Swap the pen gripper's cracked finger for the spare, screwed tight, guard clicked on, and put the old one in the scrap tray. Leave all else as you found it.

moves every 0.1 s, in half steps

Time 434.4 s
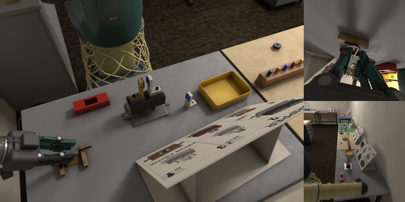C555 R441643308565571527461500592022e340550380

hold
hold
hold
R502498501500500500477
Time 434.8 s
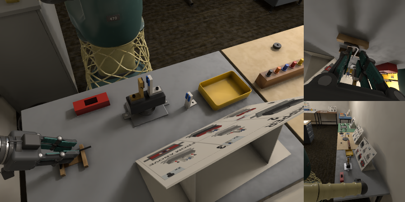C555 R441644309565571527461500592022e340550380

hold
hold
hold
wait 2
R502494501
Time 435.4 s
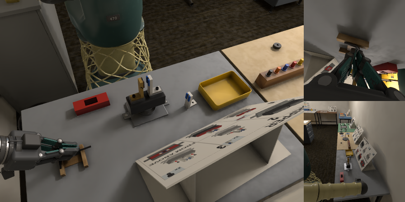C555 R442644309565571527461500592005e340550380

R502486501
R502476501
R502470501
R502466501496496499500e492494509
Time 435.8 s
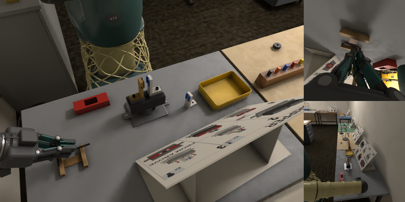C555 R442639309565571527461500592005e340548381

R503466503494492498500
R505470507491488495500
R508474506487484494500
R509480511481480492500
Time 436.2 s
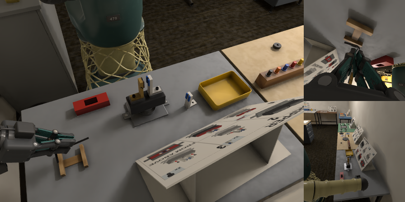C555 R443633310565571528454508588005e338547383

R511484512479478490500
R511486512478476489500
R511486512477476491500
R511486512478476492500
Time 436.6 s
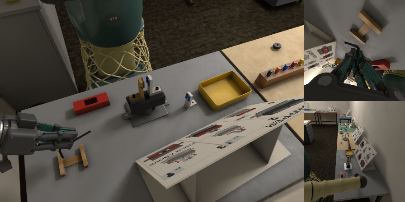C555 R445630312565571527439528574005e335548384

R511486512479476490500
R512486510478476489500
R512488510477476491500
R512486513477476491500
